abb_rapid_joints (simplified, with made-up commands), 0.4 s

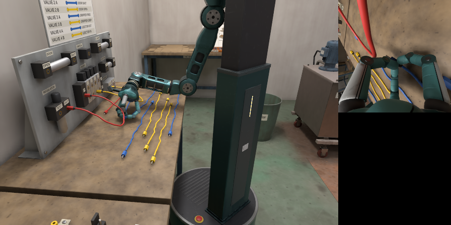R joints -47 12 93 82 -86 104, 193 428 828, -44 52 -73, 49 -54 -68, 4, tips 0 0 130, 13 8 138, -14 8 138. Torso joints 610. Base. Camera -690 864 1290, 71 -56 -42, -62 -78 -2
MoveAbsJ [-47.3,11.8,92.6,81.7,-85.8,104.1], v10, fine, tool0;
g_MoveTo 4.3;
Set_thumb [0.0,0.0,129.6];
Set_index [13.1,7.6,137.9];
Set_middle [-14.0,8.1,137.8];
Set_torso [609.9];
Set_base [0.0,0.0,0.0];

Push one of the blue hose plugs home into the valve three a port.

MoveAbsJ [-47.5,12.3,89.4,80.9,-86.1,102.2], v40, fine, tool0;
g_MoveTo 0.0;
Set_thumb [0.0,-1.0,132.0];
Set_index [2.0,1.1,128.6];
Set_middle [-2.0,1.1,128.7];
Set_base [-0.2,0.0,0.0];
